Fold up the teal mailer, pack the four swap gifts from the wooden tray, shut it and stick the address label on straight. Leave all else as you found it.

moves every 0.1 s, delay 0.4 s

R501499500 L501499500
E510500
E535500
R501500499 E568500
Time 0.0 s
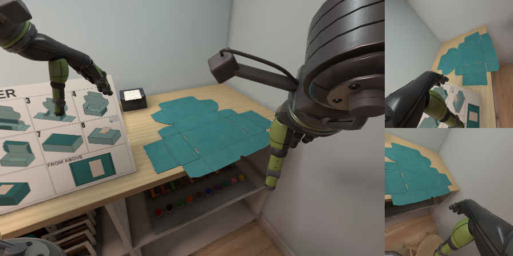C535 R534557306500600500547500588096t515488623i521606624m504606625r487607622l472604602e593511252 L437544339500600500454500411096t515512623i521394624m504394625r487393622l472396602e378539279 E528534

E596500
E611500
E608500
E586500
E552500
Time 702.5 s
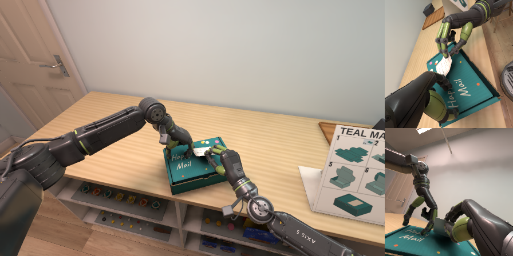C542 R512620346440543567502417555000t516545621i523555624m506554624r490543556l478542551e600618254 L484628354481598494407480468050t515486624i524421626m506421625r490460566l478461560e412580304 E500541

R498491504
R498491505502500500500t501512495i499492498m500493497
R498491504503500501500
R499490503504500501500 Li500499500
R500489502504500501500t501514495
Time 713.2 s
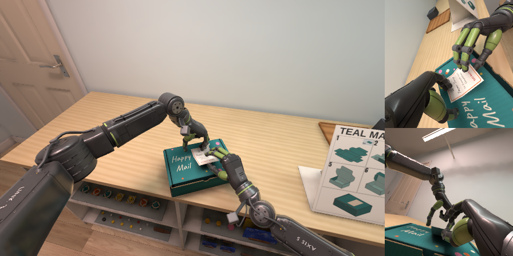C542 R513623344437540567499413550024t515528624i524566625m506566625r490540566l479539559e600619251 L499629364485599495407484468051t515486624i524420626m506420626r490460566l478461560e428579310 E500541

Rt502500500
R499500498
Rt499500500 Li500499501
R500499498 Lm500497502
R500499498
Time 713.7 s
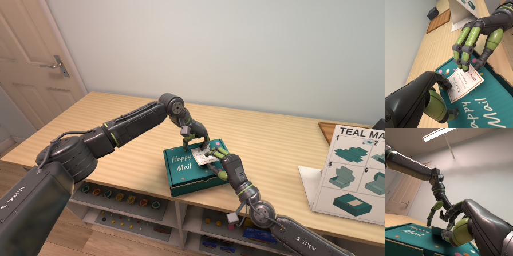C541 R513623344437540567498414550023t516528624i524566625m506566625r490540566l479539559e600619251 L499629364485599495407484468050t515486624i523421625m507422625r490460566l478461560e428579310 E500541

R500500497t499499500 Li500498501
R500500497 Lm499497501
R500499497 Lm499496501
R500499497
R500499497
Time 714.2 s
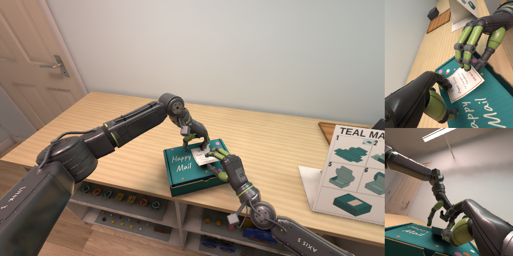C541 R513623344437540567499414550023t516528624i524566625m506566625r490540566l479539559e601619251 L499629364485599495407484468050t515486624i523421625m507421625r490460566l478461560e429579310 E500541

R500499497
R500499497 Li501498500
R500499497
R500499497 Li501497500
R500499497
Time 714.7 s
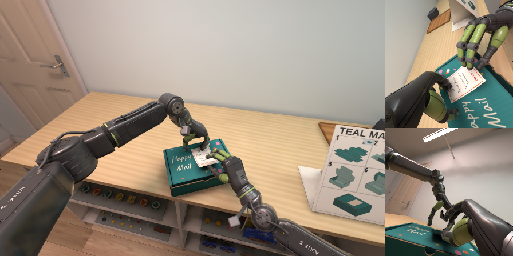C541 R513623342437540567498414550024t515527624i524566625m506566625r490540566l479539559e601618250 L499629364485599495407485468050t515486624i523421626m506421625r490460566l478461560e429579310 E500541

R500499497
Lm499496501
hold
hold
hold
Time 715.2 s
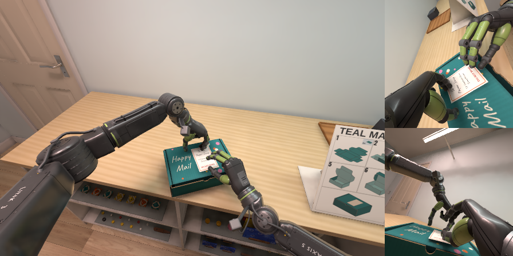C541 R514623341437540567499414550024t515527624i524566625m506566625r490540566l479539559e602618249 L499629364485599495407484468050t515486624i524421625m506421625r490460566l478461560e429579310 E500541

hold
R500500500
Lm500496501
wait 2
R505494495t500498500i500503500m500502500 L497502498
R511489490t500495500i500505500m500505500 L497498498m500496502
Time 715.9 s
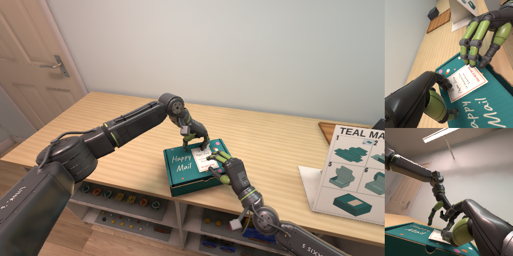C541 R514623340437540567498414550024t515527624i524566625m506566625r490540566l479539559e602618249 L499629364485599495407484468051t515486624i524421625m506421625r490460566l478461560e429579310 E500541

R514487489 L499494497
R516487491500501500500t500495500i500505500m500505500 L501492495i500501500m500499501
R518487494501504500500t500492500i500508500m500508500 L503491486m500502499
R519487496501507500500t500495500i500505500m500505500 L503492477500501500500i499502500m500503499
R521486499500509500500t500488500i500512500m500511500 L502496476m500503499e489499498
R524486502500509500500t500496500i500504500m500504500 L502500482
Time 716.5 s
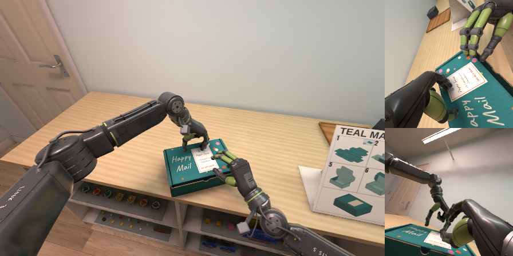C542 R518620337437540567498414550032t515523624i524570625m506570625r490540566l479539559e607614245 L499628363484599494407483468054t515486624i524418626m506417627r490460566l478461560e428578309 E500541

R526487506500509499500t500486500i500514500m500514500 L502502488
R528488509500510500500t500496500i500503500m500504500 L502504491
R530488511500510500500t500486500i499514500m500514500 L501505495
R532488513500509500500t500494500i499505500m500505500 L499506497
R535487515500509500500t500484499i500516499m500516500 L499506498
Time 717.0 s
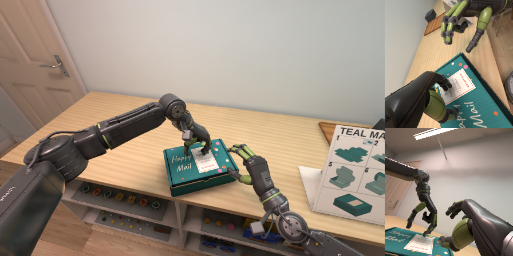C542 R531613337446540574505413550055t515512625i524582626m506582626r490540566l479539559e613608240 L501625355484599495407483469051t515486624i523420626m506420626r490460566l478461560e424578309 E500541

R535488516501509500500t500488498i500512498m500512499e510485503 L499505498
R522492510m500510499
R506497502500502499500
R499499499 Li501499500
Lm500499500
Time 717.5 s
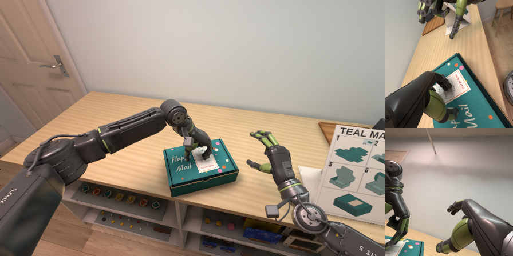C542 R549607344460540582513414549085t515497625i524597626m506596626r490540566l479539559e618601239 L501629352484599494407483469051t515486624i523420626m506421625r490460566l478461560e423580308 E500541

L499499498
R499499499 L500497496m500499500
L500493495
L500490494
L501491488
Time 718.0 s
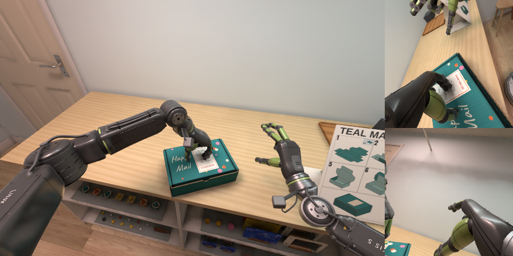C542 R555605347464540584515413548096t515488623i523603625m506606625r490540566l479539559e620598240 L501629352484599495407483468050t515486624i524421625m506421625r490460566l478461560e423580308 E500541

L503494482
L504498480
L504502482
L502505489
L500506496
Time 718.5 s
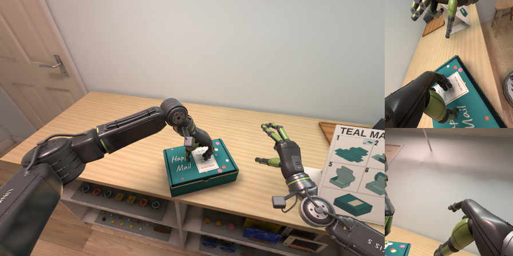C542 R555605347464540584515413548096t515488623i523603625m506606625r490540566l479539559e620598240 L502626349484599494407483468051t515486624i524420625m506420625r490460566l478461560e422579308 E500541

L499505499
L500504499
L500503498
L499502498
hold
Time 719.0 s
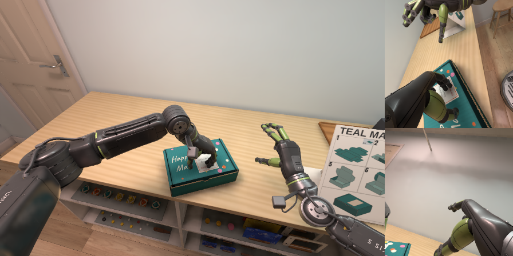C542 R555605347464540584515413548096t515488623i523603625m506606625r490540566l479539559e620598240 L504628342484598494407483469051t515486624i524420625m506420625r490460566l478461560e420581307 E500541

hold
hold
Li499500500
hold
hold
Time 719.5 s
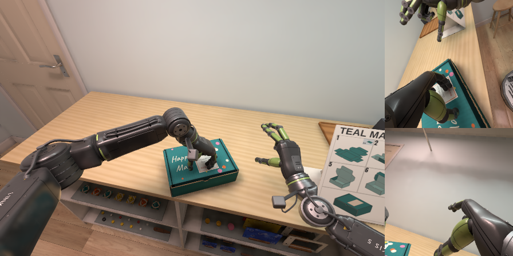C542 R555605347464540584515413548096t515488623i523604625m506606625r490540566l479539559e620598240 L504629342484599495407483469051t515486624i523420625m506421625r490460566l478461560e420582307 E500541

Li500501500
hold
hold
Lm501500501
hold
hold
hold
hold
Li500499500m500499500
L499501499
hold
Lm499499501
hold
hold
hold
hold
Lm500498501
hold
hold
Lm500497500
hold
hold
hold
Lm500498501
hold
Li500501500
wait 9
Lm501497501
hold
hold
hold
hold
hold
Lm500497501
hold
hold
hold
Lm500497501
hold
Lm499497501
L498502499
L498502500
L498502501
R498499499 L499502503i500499500
L499502505
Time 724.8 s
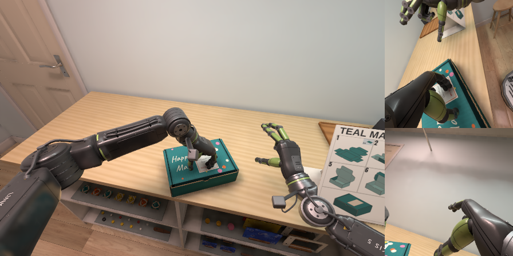C542 R555605347464540584515413548096t515488623i523605625m506606625r490540566l479539559e620598240 L504629342484599495407483468050t515486624i523421625m506421625r490460566l478461560e421582307 E500541

L500502506
L500502507
L500502509m500496502
L501502511
L501502512
L500502512m500494501
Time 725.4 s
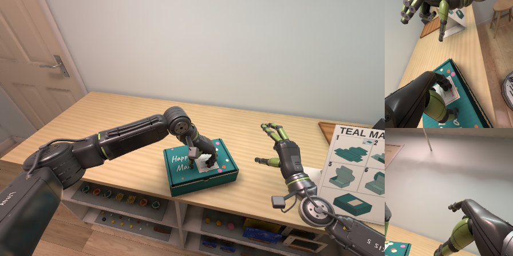C541 R555605347464540584515413548096t515488623i523605625m506606625r490540566l479539559e620599240 L505629344484599495406483469050t515486624i523421625m506422625r490460566l478461560e422582308 E500541

L500502508
Li501498500m500493501
hold
Lm500493502
hold
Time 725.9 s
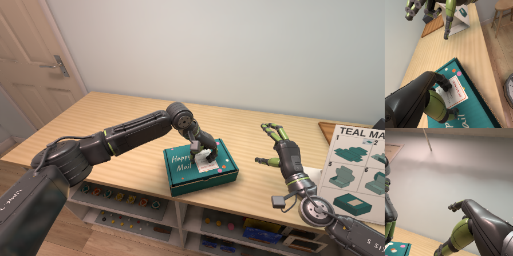C541 R555605347464540584515413548096t515488623i523605625m506606625r490540566l479539559e620599240 L506629349484599495406483469049t515486624i524421625m506423625r490460566l478461560e426581309 E500541

hold
Li500498501
L498503500m500493502
hold
Li499498500
Lm500493501
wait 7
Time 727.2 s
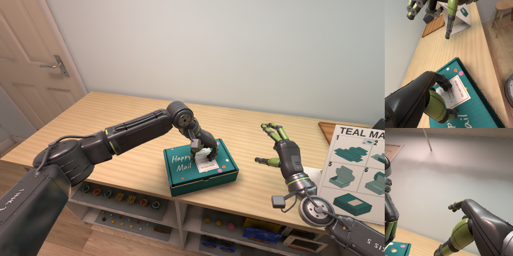C541 R555605347464540584515413548096t515488623i523605625m506606625r490540566l479539559e620599240 L506629351485599495406484469051t515486624i524420625m506421625r490460566l478461560e426581309 E500541

Lm500492501
Li500499500
hold
hold
hold
hold
Li499499500
hold
hold
hold
hold
hold
Lm500494502
Li500500499
hold
Li501500500
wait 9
Lm499494502
hold
hold
hold
hold
Lm500494502
hold
hold
hold
L498495499e500493502
L498488499
L499486500m500498500
L499487497m500504499
L497491485m500505498
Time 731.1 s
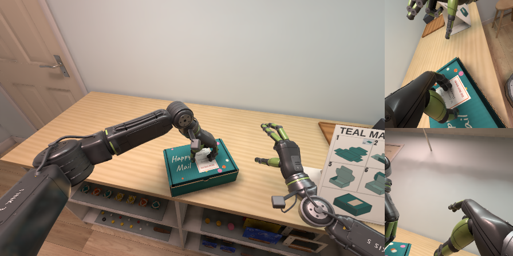C541 R555605347464540584515413548096t515488623i523605625m506606625r490540566l479539559e620599240 L506629351485599495406484469051t515486624i524420625m506421625r490460566l478461560e426581309 E500541

R499498498 L493496472
L490499462m500502499
L490499457
L492500458
L494502464
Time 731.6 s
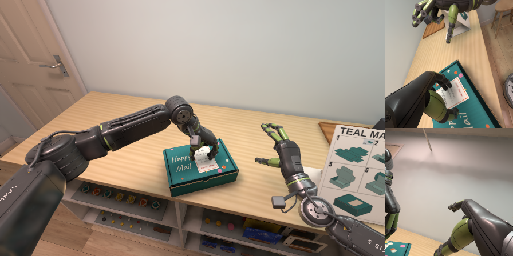C542 R555605346464540584515413548096t515488623i523605625m506606625r490540566l479539559e620598240 L505624347484599495407483469052t515486624i524420625m506419626r490460566l478461560e424577309 E500541

L496504471
L497506478
L497509487
L497512495e497503498
L498516498
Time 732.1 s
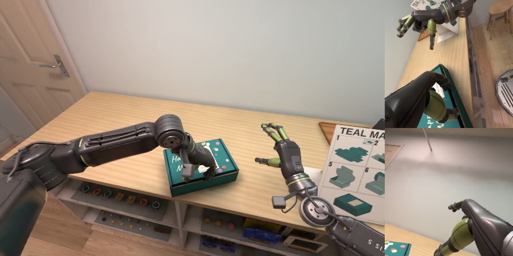C542 R555605347464540584515413548096t515488623i523605625m506606625r490540566l479539559e620598240 L501624326484599495407483468051t515486624i524420625m506420625r490460566l478461560e414580305 E500541

L499517499
L498512503
L496504509
L495500512
L496499512
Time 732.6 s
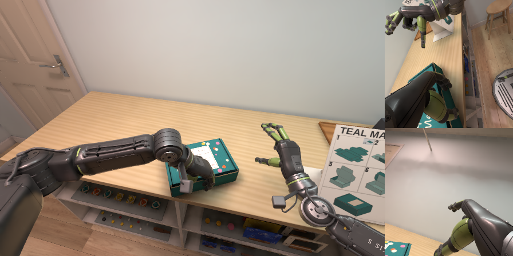C542 R555605347464540584515413548096t515488623i523605625m506606625r490540566l479539559e620598240 L501631322484598494407483469051t515486624i524420625m506420625r490460566l478461560e411583303 E500541

L496499511
L496499511
L496499510
L497499509
Lm500501501
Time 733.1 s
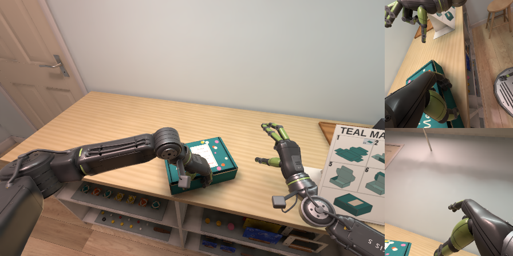C542 R555604347464540584515413548096t515488623i523605625m506606625r490540566l479539559e620598240 L499634327484598494407483469051t515486624i524420625m506420625r490460566l478461560e411584303 E500541

L499498501
hold
L499499499
hold
Lm500500499
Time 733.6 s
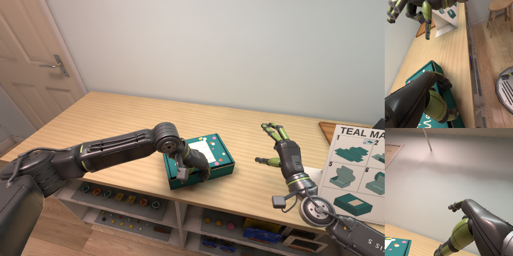C542 R555604347464540584515413548096t515488623i523605625m506606625r490540566l479539559e620598240 L498634331484598494407483469051t515486624i524420625m506421626r490460566l478461560e412584303 E500541

hold
L499500499
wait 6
Lm500499500
hold
L499497496
L499491489
L498485486
L496479488
L493474492m500501500
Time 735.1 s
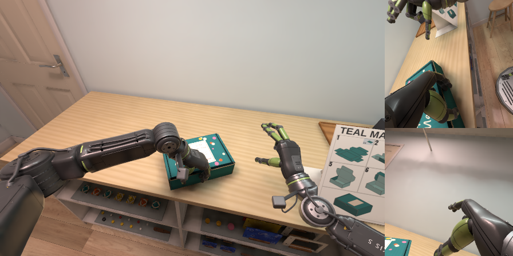C542 R555604347464540584515413548096t515488623i523605625m506606625r490540566l479539559e620598240 L498634332484598494407483469051t515486624i524420625m506420625r490460566l478461560e412584303 E500541

L489471495
L487471498500499500500t500505500i500495500m500495500
L486472502500497500500
L484473506500495500500t500509500i500491500m500490500
L482473509500495500500t500507500e489482498
